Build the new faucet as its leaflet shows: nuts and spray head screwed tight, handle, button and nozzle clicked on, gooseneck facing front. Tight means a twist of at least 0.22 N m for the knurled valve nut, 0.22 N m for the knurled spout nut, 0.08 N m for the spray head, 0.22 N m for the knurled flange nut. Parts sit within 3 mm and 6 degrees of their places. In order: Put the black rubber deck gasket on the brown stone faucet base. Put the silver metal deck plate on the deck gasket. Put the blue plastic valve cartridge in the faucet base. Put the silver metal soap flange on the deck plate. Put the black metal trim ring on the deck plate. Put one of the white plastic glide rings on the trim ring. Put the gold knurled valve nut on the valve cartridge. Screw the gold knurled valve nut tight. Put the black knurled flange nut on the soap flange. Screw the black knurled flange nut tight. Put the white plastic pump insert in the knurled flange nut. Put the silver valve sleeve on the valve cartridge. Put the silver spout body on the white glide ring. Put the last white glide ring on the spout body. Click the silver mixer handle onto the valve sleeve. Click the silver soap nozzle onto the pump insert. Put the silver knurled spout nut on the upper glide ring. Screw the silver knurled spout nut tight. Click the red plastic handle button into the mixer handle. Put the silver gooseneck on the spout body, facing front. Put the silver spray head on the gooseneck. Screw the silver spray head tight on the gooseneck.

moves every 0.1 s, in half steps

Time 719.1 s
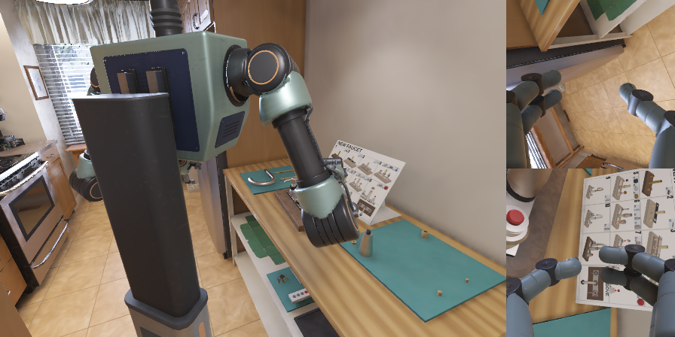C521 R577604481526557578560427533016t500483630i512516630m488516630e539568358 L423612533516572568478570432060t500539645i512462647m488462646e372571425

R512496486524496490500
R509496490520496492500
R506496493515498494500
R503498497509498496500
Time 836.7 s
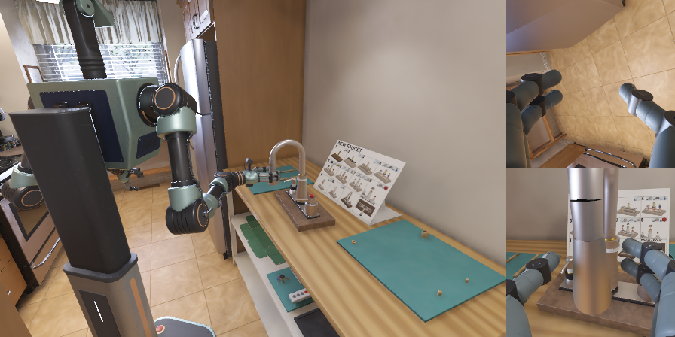C521 R518600505587504548549499413065t500459645i512540647m488540647e452588399 L337628554515574566489567427060t500539645i512462646m488462646e295585443

R494498496t500499500i500501500m500502500
R482498488
R467498479t500498500i500502500m500502500
R455500471i500502500
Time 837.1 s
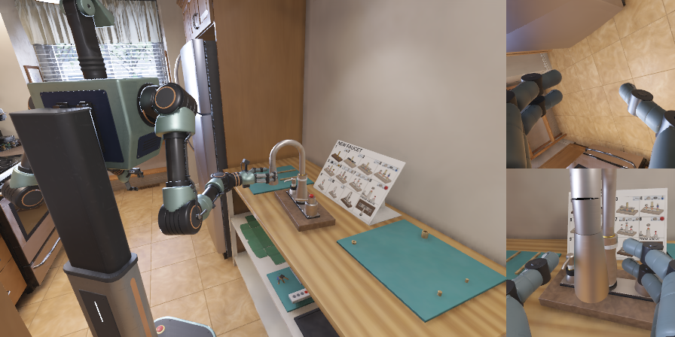C521 R514600502587505548548499413067t500457645i512541647m488542647e448588397 L337628554515574565489567427060t500539645i512462646m488462646e295585443

R456500462500504500500t500496500i500504500m500503500
R467498451499510498500
R478500442499516498500t500495500i500505500m500505500
R489500437502518499500
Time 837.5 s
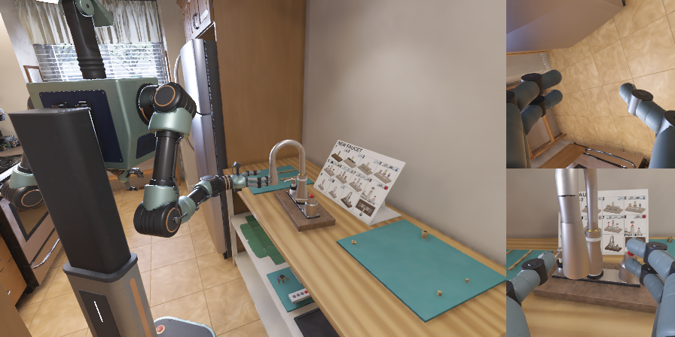C521 R507600491591504541541498409075t500453645i512545647m488545647e435585392 L337628553515574566489567427060t500539645i512462646m488462646e296585443

R498500438502518499500t500496500i500504500m500504500
R505498439500520500500t500498500
R512498439500522500500t500498500i500503500m500503500
R515500437500522500500
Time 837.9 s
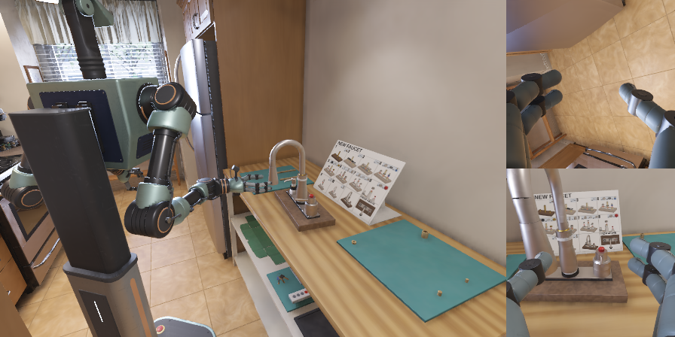C521 R508600478596504528528499404081t500450645i512549647m488549647e432581388 L337628553515574566489567427060t500539645i512462646m488462646e295585443

R516500439500522500500t500498500i500502500
R516502439500522500500
R516502439500522500500t500498500i500502500m500502500
R515504442500522500500
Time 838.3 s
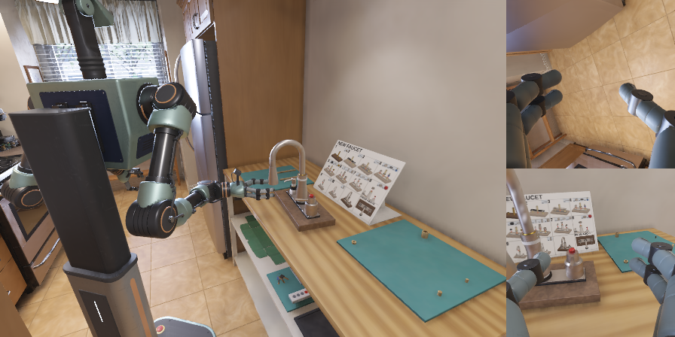C521 R511601467599504515515499401084t500449645i512550647m488550647e435579383 L337628553515574566489567427060t500539645i512462646m488462646e295585443

R512502441500522500500t500498500i500502500m500502500
R512500441500522500500
R514500445500522500500t500498500m500502500
R514500451500520500500i500501500
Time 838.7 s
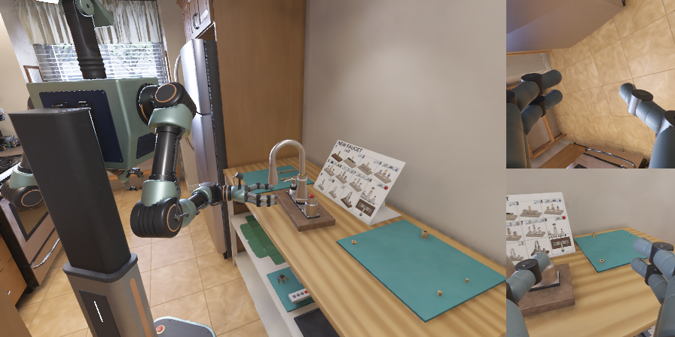C521 R514601453600504498498499400088t500447645i512552647m488552647e440577380 L337628553515574566489567427060t500539645i512462646m488462646e295585443

R514500460500516500500i500501500
R509500470500512500500
R503502481i500501500
R501500491500504500500
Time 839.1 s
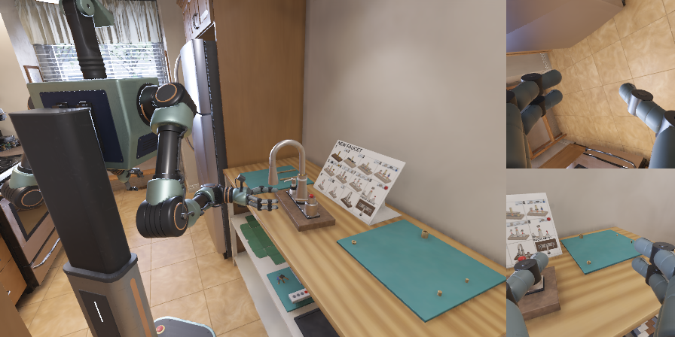C521 R516601447600504491491499400089t500446645i512552647m488552647e445575378 L337628553515574566489567427060t500539645i512462646m488462646e295585443

hold
hold
R500500500
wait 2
R502500499
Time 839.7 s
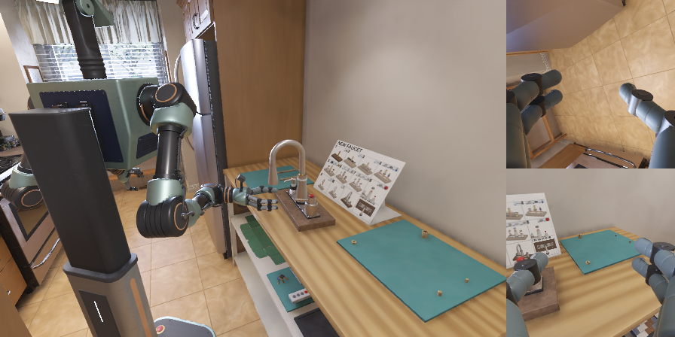C521 R516601447599504490490499400089t500446645i512553647m488552647e445575378 L337628553515574566489567427060t500539645i512462646m488462646e295585443

hold
R500500500
hold
R500500500
hold
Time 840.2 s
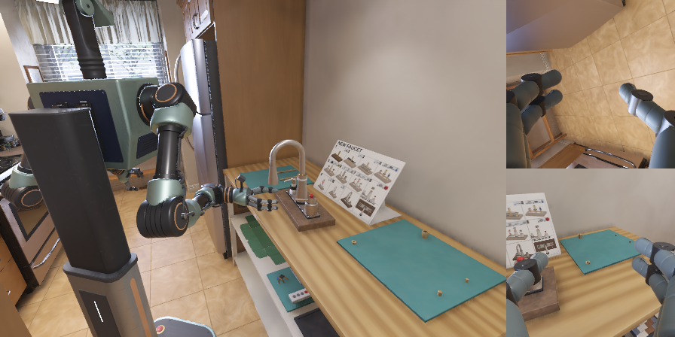C521 R516602447599504490490499400089t500446645i512553647m488552647e445575378 L337628553515574566489567427060t500539645i512462646m488462646e295585443

hold
hold
hold
hold
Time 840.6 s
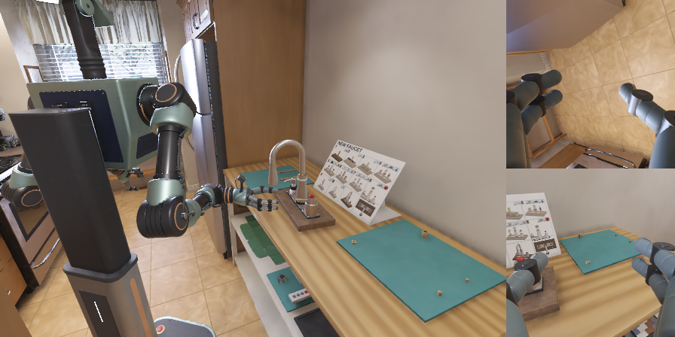C521 R516602447599504490490499400089t500446645i512553647m488552647e445575378 L337628553515574566489567427060t500539645i512462646m488462646e295585443

hold
hold
hold
hold
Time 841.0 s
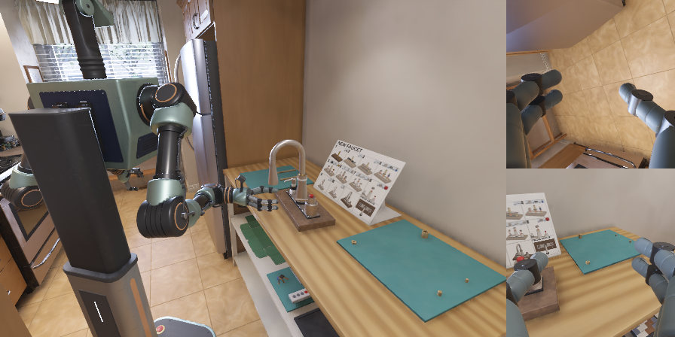C521 R516602447599504490490499400089t500446645i512553647m488552647e445575378 L337628553515574566489567427060t500539645i512462646m488462646e295585443

done
